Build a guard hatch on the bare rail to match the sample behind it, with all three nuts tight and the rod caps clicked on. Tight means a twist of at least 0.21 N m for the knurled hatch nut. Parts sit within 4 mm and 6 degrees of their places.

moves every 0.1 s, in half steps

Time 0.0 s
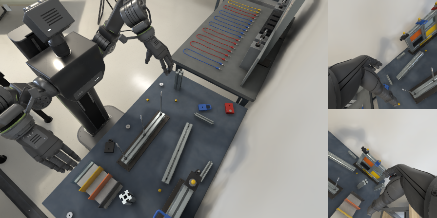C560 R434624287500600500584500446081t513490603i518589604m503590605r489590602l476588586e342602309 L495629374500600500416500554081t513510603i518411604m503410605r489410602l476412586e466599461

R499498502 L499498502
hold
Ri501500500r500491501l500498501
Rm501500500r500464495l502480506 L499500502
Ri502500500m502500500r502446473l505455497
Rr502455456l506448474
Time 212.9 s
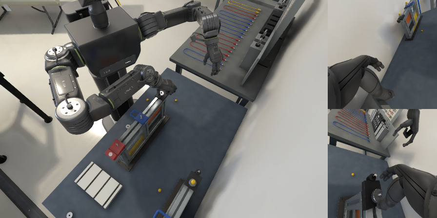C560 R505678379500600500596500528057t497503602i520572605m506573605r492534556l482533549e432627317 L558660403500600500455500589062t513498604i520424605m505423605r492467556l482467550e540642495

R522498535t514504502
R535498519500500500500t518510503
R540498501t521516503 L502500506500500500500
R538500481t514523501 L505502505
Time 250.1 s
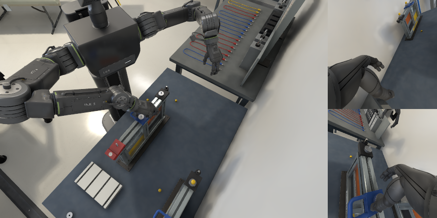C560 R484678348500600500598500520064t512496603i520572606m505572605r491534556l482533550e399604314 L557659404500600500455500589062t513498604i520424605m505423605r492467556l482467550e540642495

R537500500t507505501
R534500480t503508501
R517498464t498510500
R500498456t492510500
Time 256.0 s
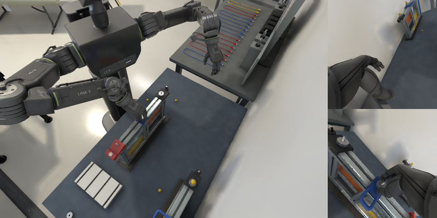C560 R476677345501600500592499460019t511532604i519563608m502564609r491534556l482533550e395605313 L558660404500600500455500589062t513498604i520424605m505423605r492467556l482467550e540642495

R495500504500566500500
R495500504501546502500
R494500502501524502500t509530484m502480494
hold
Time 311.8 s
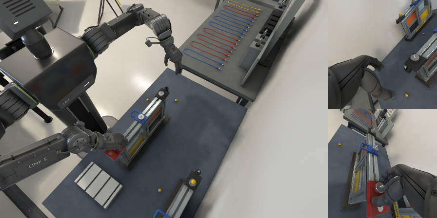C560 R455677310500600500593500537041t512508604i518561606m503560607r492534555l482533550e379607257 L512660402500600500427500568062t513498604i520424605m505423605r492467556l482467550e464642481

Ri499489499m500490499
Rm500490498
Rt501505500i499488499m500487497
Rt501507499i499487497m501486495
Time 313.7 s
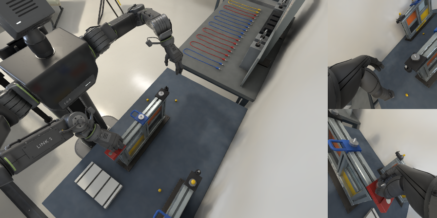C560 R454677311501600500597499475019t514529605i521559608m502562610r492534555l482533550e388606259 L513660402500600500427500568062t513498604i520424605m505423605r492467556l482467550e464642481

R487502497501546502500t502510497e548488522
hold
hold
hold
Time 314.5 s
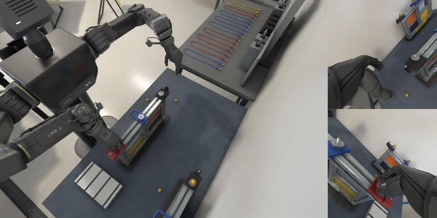C560 R454677312501600500586499449018t512530604i523558608m502563610r492534555l482533550e396601264 L512660402500600500427500568062t513498604i520424605m505423605r492467556l482467550e464642481

R484502496499558502500e552434573
R484502494499558502500e549436580
R482502495499560502500e546440583
R477502494501560502500e541444586
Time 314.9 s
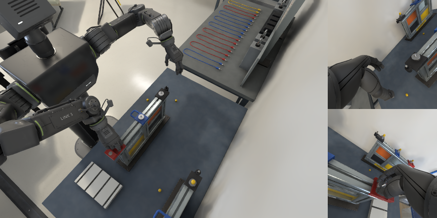C560 R455677313501600500565500424016t514532604i522555607m502565610r492534555l482533550e404590277 L513660403499600500427500568062t513498604i520424605m505423605r492467556l482467550e464642481

R477502494501558502500e536450583
R476502494499540502500e526468561
R476502494499522502500
R474502495
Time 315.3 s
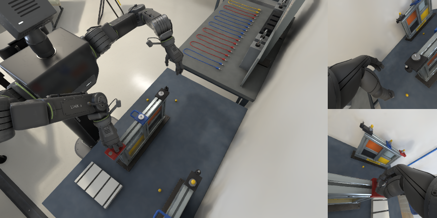C560 R456677313501600500545499411016t515532604i523555607m503565610r492534555l482533550e408583288 L513660402499600500427500568062t513498604i520424605m505423605r492467556l482467550e464642481

hold
hold
R473502485501508504500t501506498i496490497m501482495
R473504478t500502499i498497499m500494499
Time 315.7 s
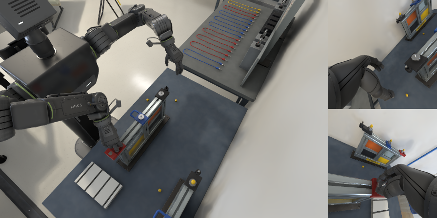C560 R456677312501600500544500410016t515531604i524555607m503564610r492534555l482533550e408583288 L513660402499600500427500568062t513498604i520424605m505423605r492467556l482467550e464642481

R477504477499510504500t499500500i499501500m500501500
R484504480499502502500t499500500i498501500m499503500
R494502487500468500500t497501499i497497499m499507500
R500502494500432500500t499501499i498497499m499509500e463502463
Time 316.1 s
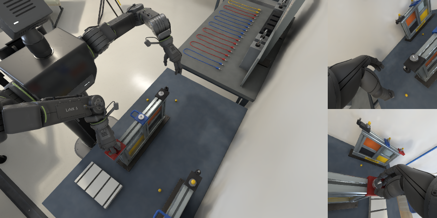C560 R453677310500600500547500412021t515527605i525562608m504559609r492534555l482533550e407584286 L511659402500600500427500568062t513498604i520424605m505423605r492467556l482467550e464642481

R499502496501408502500t499497499i498501499m499512500e440522427
R498500499500398500500t498490499i498504498m501511498e425560394
R496500501500396500500t497482499i498508497m501512496e413594375
R496500499499396498500t498486500i497507497m502508496e406602387
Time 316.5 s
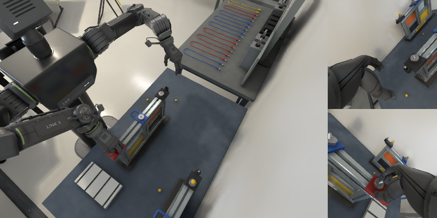C560 R453678310499600500589501454039t514518604i522566605m504572607r492534555l482533550e394592270 L512660402500600500427500568062t513498604i520424605m505423605r492467556l482467550e464642481

R496498499501396498500t499492500i497505498m502500498e405592413
R496498499501402498500i498500500m501494500e418578438
R498498499501432498500i500498501
R499498498501466496500m500496500
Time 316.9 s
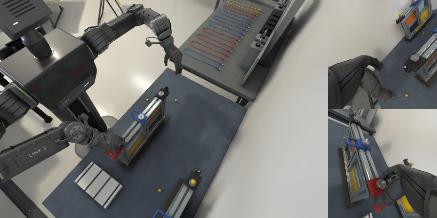C560 R453678310499600499599501511048t513510604i519570604m505570605r492534555l482533550e381605257 L512660402500600500427500568062t513498604i520424605m505423605r492467556l482467550e464642481

Rm500498500
hold
Rt500501500
hold
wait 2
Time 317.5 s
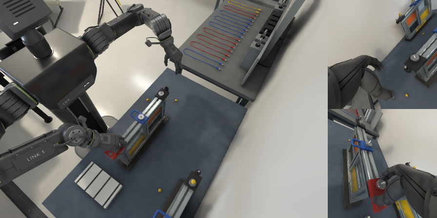C560 R453678310500600500599500515046t513510604i520569605m505568605r492534555l482533550e379606257 L512660402500600500427500568062t513498604i520424605m505423605r492467556l482467550e464642481

hold
R498500499501500502500
hold
hold
hold
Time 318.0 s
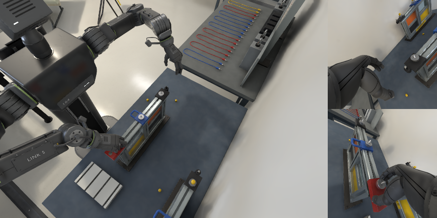C560 R453678309499600500599501515046t513510604i520569605m505568605r492534555l482533550e380606257 L512660402500600500427500568062t513498604i520424605m505423605r492467556l482467550e464642481

R502500501500498500500t499501501
R507500502
R507500502
hold
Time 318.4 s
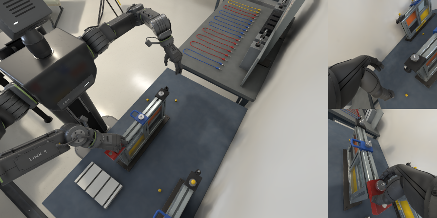C560 R455678310499600500599501516046t513510605i520569605m505568605r492534555l482533550e381606257 L512660402500600500427500568062t513498604i520424605m505423605r492467556l482467550e464642481

hold
Rt498502499
hold
Rt499500499
Rt500499500
Rt502506500i498493500m498494500
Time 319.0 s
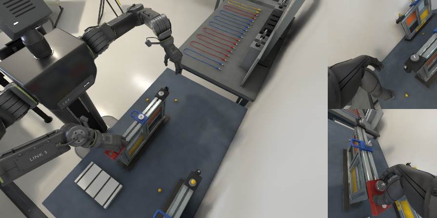C560 R455678310499600500599501516044t512512604i520568605m505568605r492534555l482533550e381606257 L512660402500600500427500568062t513498604i520424605m505423605r492467556l482467550e464642481

Rt503519501i498492502m498490502
Rt504530496i499492502m498490502
Rt504530493i499491501m500489501
Rt504528489i499488499m500489498
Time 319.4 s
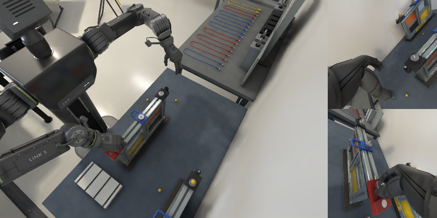C560 R454678310499600500599501516021t514528605i518563607m503560608r492534555l482533550e381606257 L512660402500600500427500568062t513498604i520424605m505423605r492467556l482467550e464642481

Rt506537482i499485498m501486497
Rt505537481
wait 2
Rm500485496
hold
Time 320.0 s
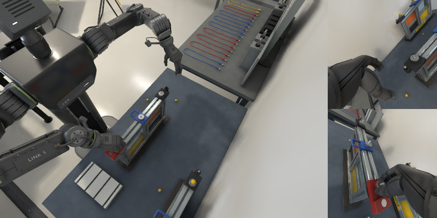C560 R454678310500600500599500516020t515529605i519563608m503560608r492534555l482533550e381606257 L512660402500600500427500568062t513498604i520424605m505423605r492467556l482467550e464642481

hold
R488502503501524502500
R480502502501546502500
R480502503500562500500
